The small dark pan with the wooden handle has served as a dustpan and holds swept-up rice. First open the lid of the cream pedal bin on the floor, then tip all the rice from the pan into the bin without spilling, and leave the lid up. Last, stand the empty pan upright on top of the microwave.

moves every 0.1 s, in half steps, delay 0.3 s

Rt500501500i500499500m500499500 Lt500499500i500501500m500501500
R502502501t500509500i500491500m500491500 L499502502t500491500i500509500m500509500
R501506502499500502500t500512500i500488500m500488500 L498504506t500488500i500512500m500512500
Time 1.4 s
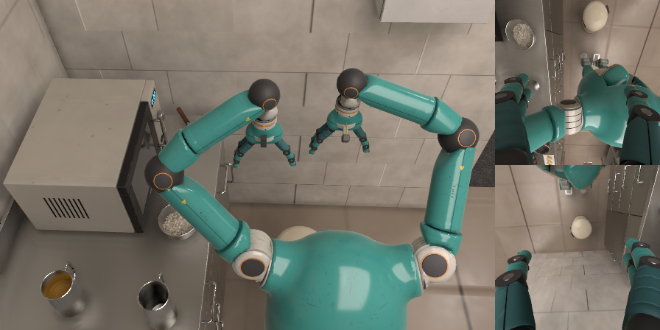C552 R560750458500600500400500505126t500425646i512574647m488574647e627720440 L508742440500600500600500495126t500575645i512426647m488426647e448721415

R504514507501500504500t500511500i500489500m500489500 L496508513502498501500t500489500i500511500m500511500e496508513
R509522511501502504500t500508499i500490499m500490499 L496512522504498501500t500492500i500511500m500511500e494514521
R513532514502502507500t500506500i500489500m500489500 L493518529506498502500t500493500i500511500m500511500e493518523
R515544519502502509500t500506500i500489500m500489500 L491524539508496500500t500494500i500511500m500511500e491522524
R518550524500502513500t500506500i500488500m500488500 L488528547510496501500t500494500i500511500m500511500e486526525
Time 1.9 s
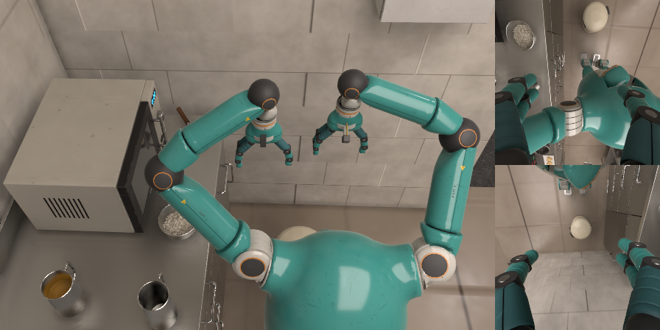C552 R561752459498600501400498505106t500438646i512561647m488561647e630721441 L507743442500600501600500496106t500563646i512439647m488439647e448722417

R521558527502502515500t500507500i500489500m500489500 L488532555512494501500t500494500i500511500m500511500e489522522
R526572531503502518500t500508500i500489500m500489500 L485540566512494501500t500493500i500511500m500511500e489522517
R529582536503502518500t500509500i500495500m500495500 L482544574514494502500t500492500i500504500m500504500e486522513
R530586538503502520500t500509500i500495500m500495500 L481548580516494503500t500491500i500505500m500505500e490520514
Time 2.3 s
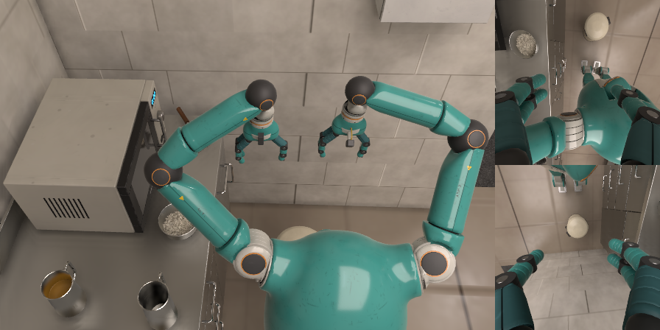C552 R564762463490600501401490507085t500445646i512547647m488547647e640727443 L505748451499600507600501498085t500555646i512452647m488452647e445727423

R530586538502502521500t500509500 L480548582518492503500t500491500e488520511
R532588539502502521500t500500499i500497500m500497500 L480550582518492503500t500502500i500501500m500501500e492520514
R532590541504502520500t500510499i500490499m500490499 L480548582518492503500t500494499i500508499m500508499e492520514
R532590541504504520500t500503500i500498500m500498500 L479550584516492503500t500496500i500501500m500501500e492520514
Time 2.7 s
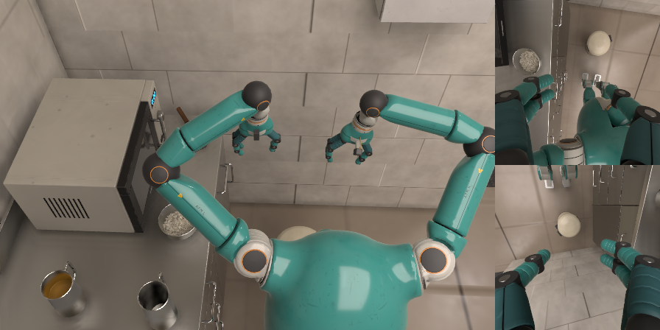C552 R570780471477597504403476508066t500455646i512539647m488539647e655739445 L501758468496598517600503504068t500545646i512460647m488460647e443732426

R532590541504504522500t500511499i500494499m500494499 L478550583518492503500t500496500
R532590541502502521500t500499500i500505500m500505500 L478550583518492503500t500498500
R530590540502502521500 L480550582518492501500
R530592540504504522500e537558486 L480552582518492501500
